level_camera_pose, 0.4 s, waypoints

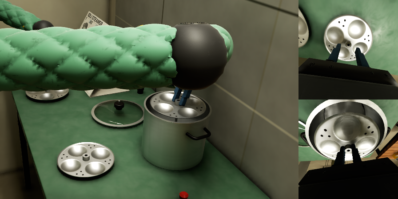R 134 507 986, -28 93 -25, 66 0 -75, 21. L -388 638 1353, 0 100 0, 48 0 -88, 46. Base. Camera 1485, 3 46 89, 100 -7 0
R533627496472593475566500425021 L403660588500600500548500412046 B500500500

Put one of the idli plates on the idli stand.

R534630496472593475566500425000
